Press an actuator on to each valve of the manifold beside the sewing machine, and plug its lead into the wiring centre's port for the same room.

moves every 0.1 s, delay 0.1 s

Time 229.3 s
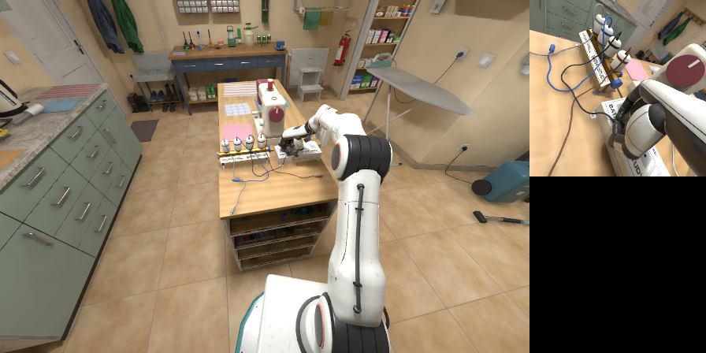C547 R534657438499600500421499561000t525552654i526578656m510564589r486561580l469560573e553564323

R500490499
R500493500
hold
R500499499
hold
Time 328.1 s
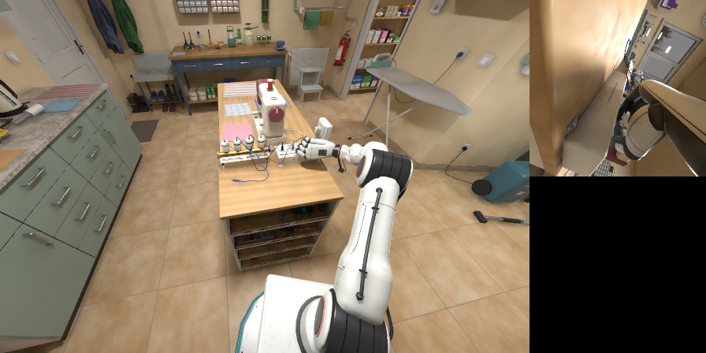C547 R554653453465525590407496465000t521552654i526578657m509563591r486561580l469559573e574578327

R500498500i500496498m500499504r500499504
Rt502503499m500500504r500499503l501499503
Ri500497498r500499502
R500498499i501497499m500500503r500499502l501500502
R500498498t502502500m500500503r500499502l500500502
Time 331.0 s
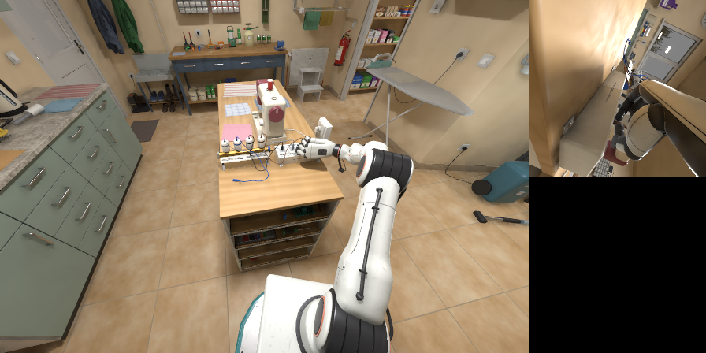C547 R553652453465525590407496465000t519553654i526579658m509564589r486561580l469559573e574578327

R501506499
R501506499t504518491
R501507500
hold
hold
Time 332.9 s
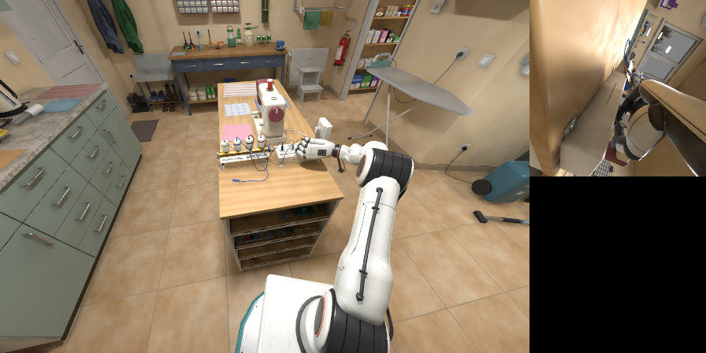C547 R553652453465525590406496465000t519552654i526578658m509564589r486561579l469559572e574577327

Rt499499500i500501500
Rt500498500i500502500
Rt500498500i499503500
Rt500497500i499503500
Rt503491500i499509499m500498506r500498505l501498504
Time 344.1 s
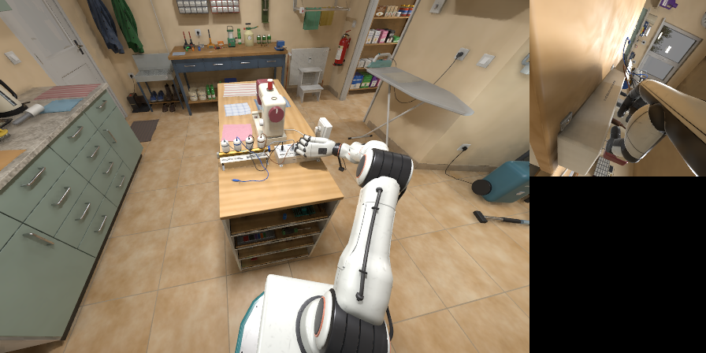C547 R553651454465525590407496465012t525543655i525591657m508561604r486558592l469556582e574577327

hold
hold
R502494493
R504488485
R507483477500501501500
R507483472499502502500
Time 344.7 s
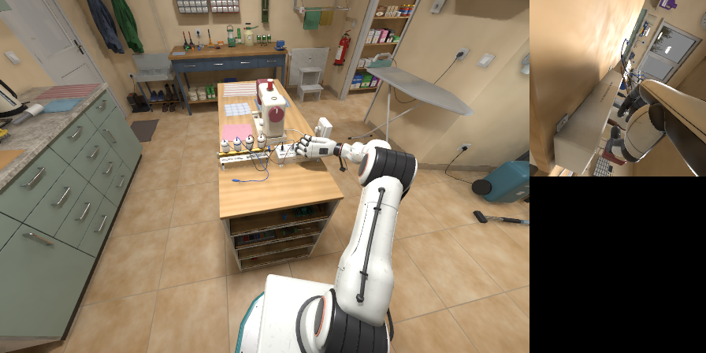C547 R554649451465525590406496465012t525543655i525591657m509561605r486557594l470556584e574574325

R503485472499505505500
R497488475498509509500
R492491479497512510500
R490491482498513510500
R488493484498512509500
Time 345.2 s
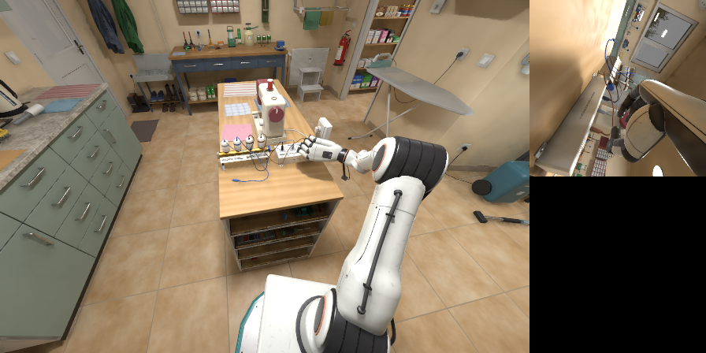C547 R556642439473524593404486476012t525543655i525591657m509561605r486557594l470556584e571559314

R487493483498513508500
R486492481498514507500
R486492480497514507500
R485492479497514507500
R486492478498515505500
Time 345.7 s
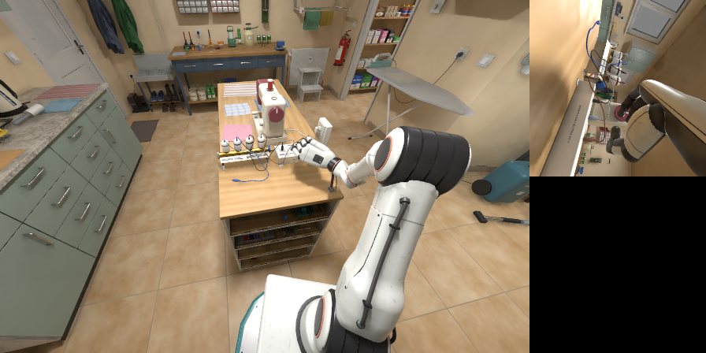C547 R549638429496526596405469505012t525543655i525591657m509561605r486557594l470556584e562548304

R486491476498515504500
R484490474498515504500
R482489475497515504500
R479491477497515504500
R472495481496513504500
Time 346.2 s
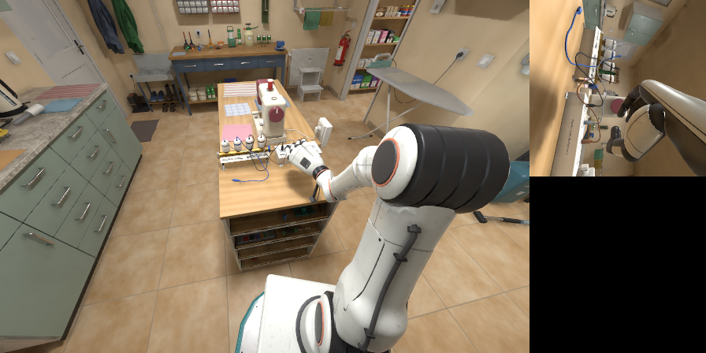C547 R543634417521532592414462533012t525543655i525591657m509561605r486557594l470556584e550537288

R466500485495512504500
R464503489494511505500
R464505491493509506500
R464503492493509507500
R466502493492509507500
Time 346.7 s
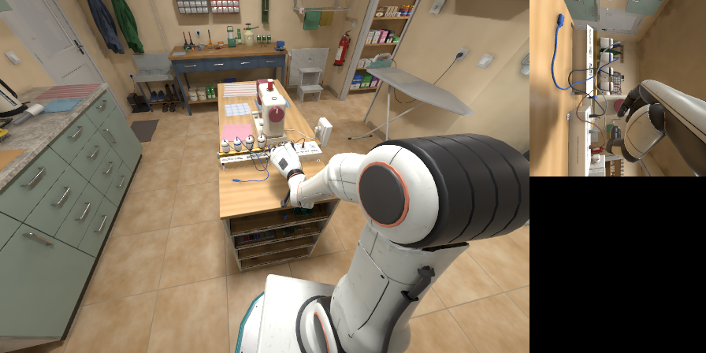C547 R526635409537544582427459555012t525543655i525591657m509561605r486557594l470556584e540533278

R467503492491508508500
R467504493491508510500
R469503493491508511500
R471502493491507511500
R471501493491507511500
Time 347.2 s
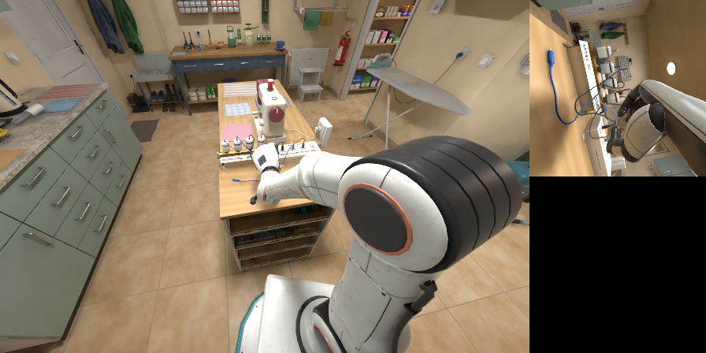C547 R508638405541563566445459573012t525543655i525591657m509561605r486557594l470556584e535533274

R473502494491506512500
R476502494491505512500
R478501494491505512500
R479500493491506513500
R480501494491505513500
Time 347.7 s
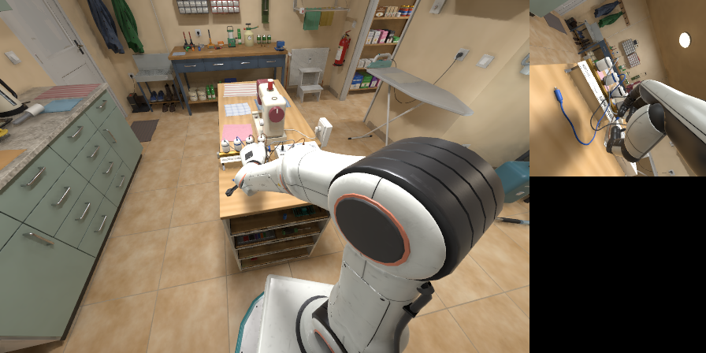C547 R493641400532581549463463585012t525543655i525591657m509561605r486557594l470556584e532533274

R481503496491505513500
R483506498491505512500
R484510500491506512500
R486513501491506512500
R488515503491506513500
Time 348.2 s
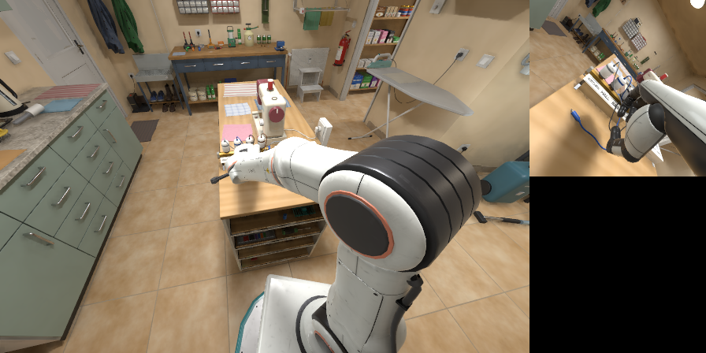C547 R483644398518593534479470593012t525543655i525591657m509561605r486557594l470556584e530534276

R489515504492506513500
R489515505492506512500
R488516504492506512500
R489515504492506513500
R489514504493506513500
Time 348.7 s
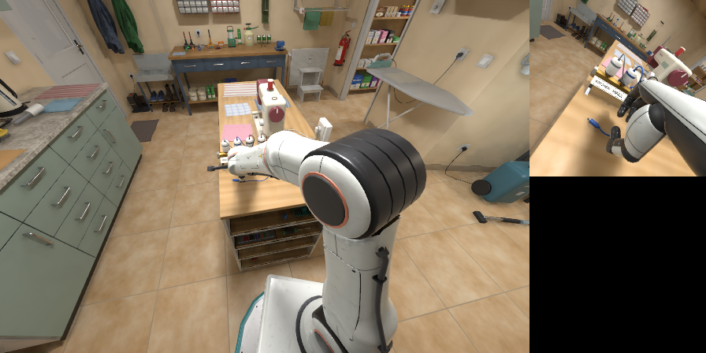C547 R474655399496599514498485599012t525543655i525591657m509561605r486557594l470556584e526537284

R490513505494506512500
R491513504495506510500
R494509503496505508500
R496507502497503506500
R498503501499501503500
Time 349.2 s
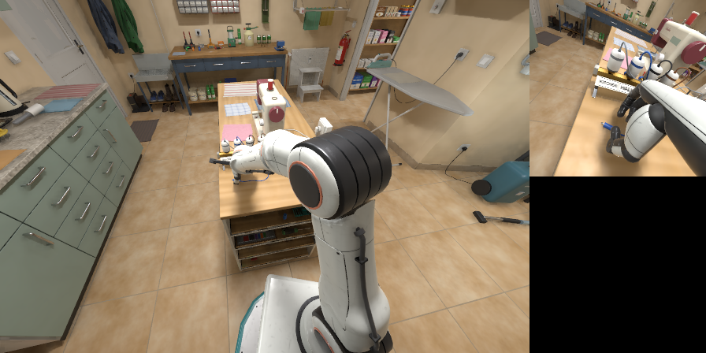C547 R467663401477597504511498599012t525543655i525591657m509561605r486557594l470556584e524541291

hold
hold
hold
hold
R501501499
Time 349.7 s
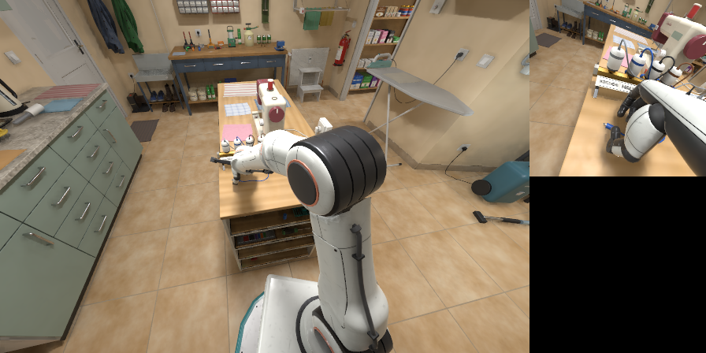C547 R466664402475597503512500599012t525543655i525591657m509561605r486557594l470556584e524541293

R501504498500500501500
R500509497
R500511497
R500509497
R500507497
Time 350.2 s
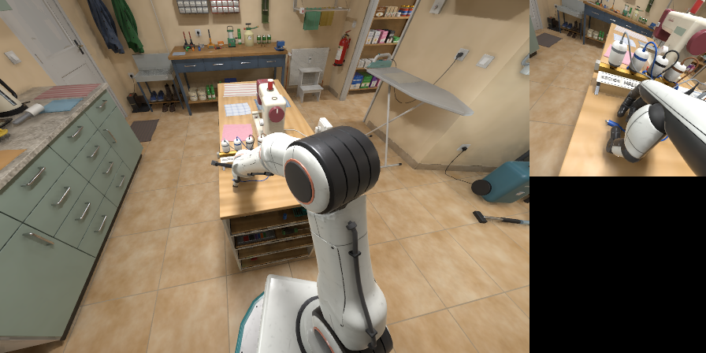C547 R466668401474596503512500599012t525543655i525591657m509561605r486557594l470556584e523542294

hold
hold
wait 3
R502499499
hold
hold
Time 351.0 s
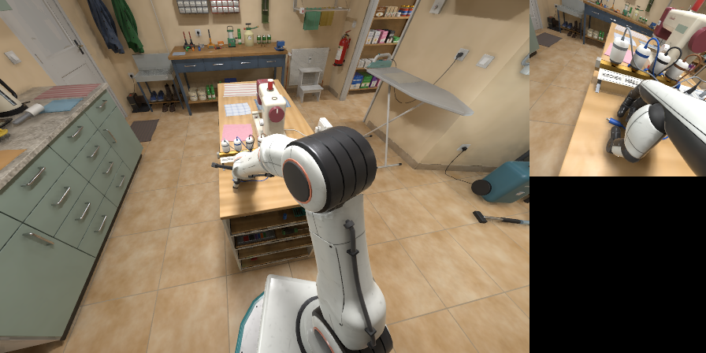C547 R466669401474596503512500599012t525543655i525591657m509561605r486557594l470556584e522543295

hold
hold
R500501499
R500502499
R500502499
R501501499
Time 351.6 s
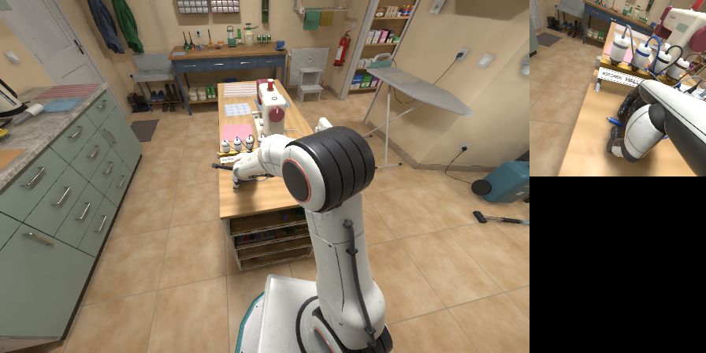C547 R466670401474596503512500599012t525543655i525591657m509561605r486557594l470556584e522543295

R501502499
R501502499
R501503500
R501499499i500499500
hold
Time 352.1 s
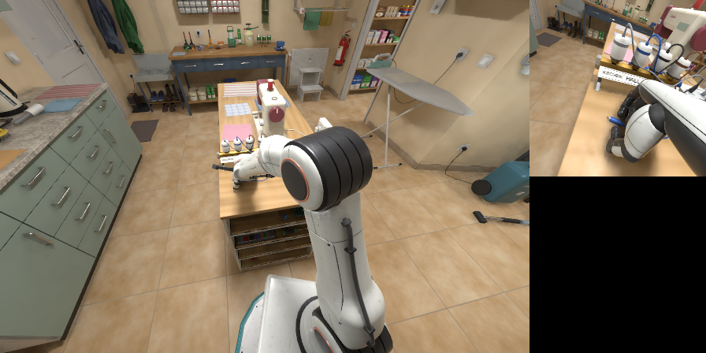C547 R466671401474596503512500599012t525543654i525591656m509561605r486557594l470556584e522544296

Rt499500500
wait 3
Rt500504500i500495500
R501500500
Rt500504500i500495500
Rt500503500i501495500
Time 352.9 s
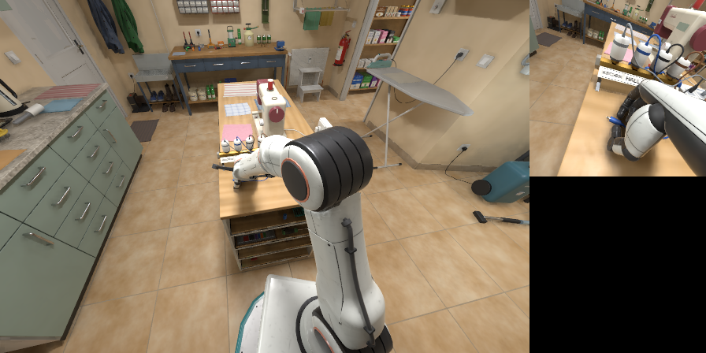C547 R466671401474596503512500599006t524546654i525587657m509561605r486557594l470556584e522544296

R501500499i501495500
Rt500502500i501495500
Rt500503500i500495500
Rt500503500i500495500
Rt500499500i499500500
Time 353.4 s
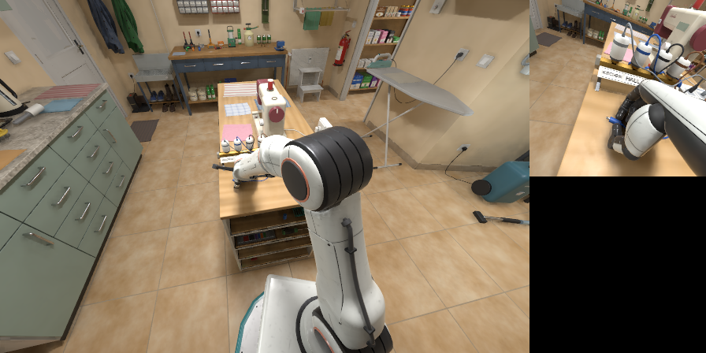C547 R466671401474596503512500599000t525550654i526580657m509561605r486557594l470556584e522544296

Rt500501499i500498498m500501499r500500499l500500499
Rt500503498i501496497m500500496r500500496l500500496
Ri501496498m500500495l501500496
Rt500504499m500500495r500500496l501501496
Rm500500495r500500496l501501496
Rm500500496r500500496
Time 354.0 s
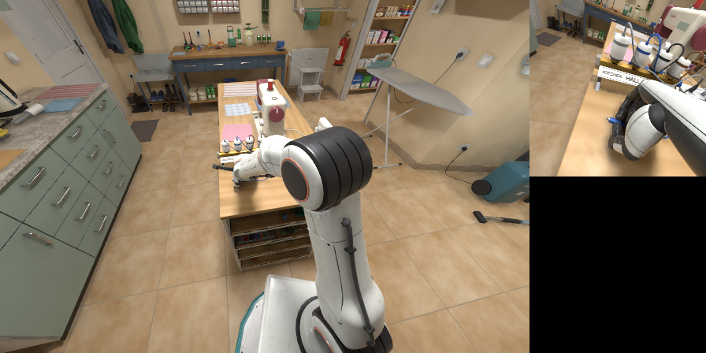C547 R466671401474596503512500599000t525550653i526579656m509562600r486557589l470556580e522544296

Ri500496499m500500496r500501496l500501497
Rm500500496r500501496l500501497
Rm500500496r499501496l500501497
Rm500500496r499501496l500501497
hold
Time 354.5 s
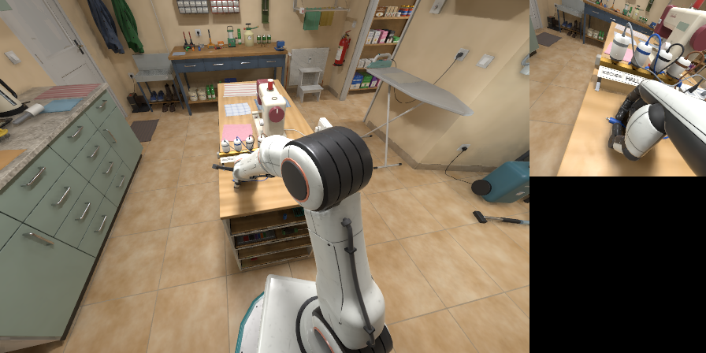C547 R466671401474596503512500599000t524550654i526579656m509562593r486558583l470558575e522544296

R501499499t501504499m500501497r500502498l500501498
R501496499i501496498m500502498l500501499
R500493498r500502499
R500489499t500503499i500497499m500501501r499501500l500500501
R500488499t500502499i500498499m500499503r500500502l501499503
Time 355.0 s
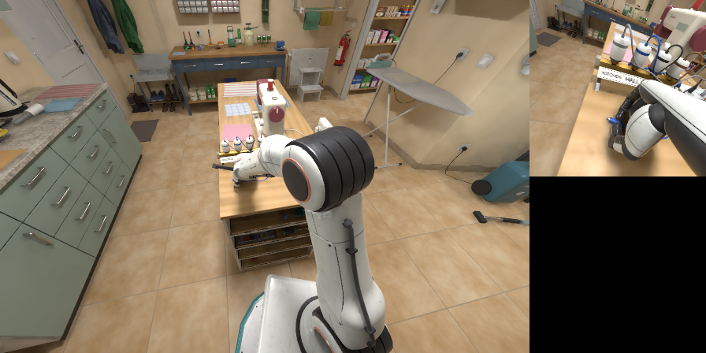C547 R466671401474597503512500599000t525550654i526579656m509563589r486560580l469560572e522543295

R501489499501499498500m500499505r500499504l501498504
R501490497502497496500
R502488496504495494500m500500503r500500503l501499502
R504485495506494491500
R505484494507493490500
